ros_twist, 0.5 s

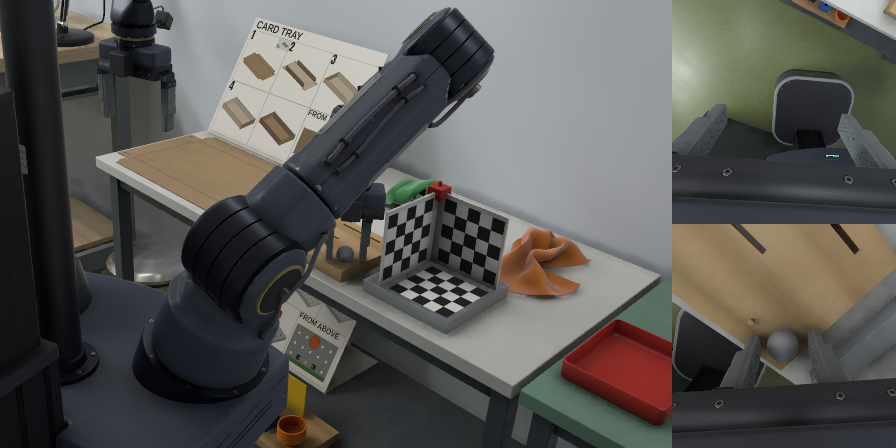R 478 -147 38, 0 0 -100, 46 -89 0, 46. L 384 204 230, 0 0 -100, 0 -100 0, 110. Camera -617 -612 660, 82 37 -43, 44 -90 7

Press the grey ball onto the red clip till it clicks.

right_twist: {linear: {x: -0.001, y: -0.001, z: 0.000}, angular: {x: 0.00, y: 0.00, z: -0.01}}
right_gripper: {position: 0.000}
left_twist: {linear: {x: 0.000, y: 0.000, z: 0.000}, angular: {x: 0.00, y: 0.00, z: 0.00}}
left_gripper: {position: 0.110}
